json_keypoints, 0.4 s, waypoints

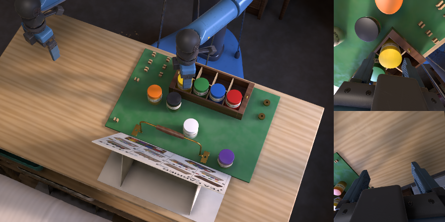R 602 -302 234, 0 0 -100, -20 -98 0, 94. L 416 136 116, 1 0 -100, -81 -58 -1, 61. Base. Camera 1191 489 1614, -38 -21 -90, -48 88 0
{"right": {"points": [601.9, -301.5, 353.5, 613.7, -246.2, 233.3, 590.4, -357.8, 233.7]}, "left": {"points": [414.6, 135.7, 236.0, 382.6, 112.3, 115.7, 448.6, 159.6, 116.3]}, "base": [0.0, 0.0, 0.000]}

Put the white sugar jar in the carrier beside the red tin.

{"right": {"points": [602.0, -301.6, 353.4, 613.7, -246.2, 233.2, 590.4, -357.8, 233.6]}, "left": {"points": [543.2, 224.9, 237.2, 510.3, 201.0, 117.2, 576.3, 248.4, 117.2]}, "base": [0.2, -0.1, 0.000]}
